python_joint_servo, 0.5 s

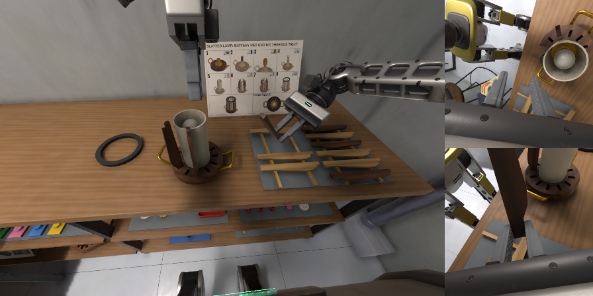R joints 104 54 -121 85 -27 76 67, 425 -200 127, -31 71 -64, 86 50 14, 20. L joints 125 10 -108 74 -35 102 -29, 383 18 294, -39 0 -92, 92 1 -39, 36. Torso joints 418. Base. Head -5 48. Camera 119 -7 429, 67 -6 -74, -9 -100 0
right.servo_j([1.816, 0.945, -2.111, 1.479, -0.471, 1.327, 1.174])
right.gripper.move(0.020)
left.servo_j([2.175, 0.170, -1.888, 1.286, -0.608, 1.777, -0.510])
left.gripper.move(0.036)
torso.move(0.418)
base.move(0.000, 0.000, 0.000)
head.move(-0.088, 0.836)

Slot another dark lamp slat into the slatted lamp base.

right.servo_j([1.862, 1.048, -2.151, 1.601, -0.450, 1.184, 1.429])
right.gripper.move(0.000)
left.servo_j([2.212, 0.209, -1.936, 1.321, -0.482, 1.647, -0.199])
torso.move(0.416)
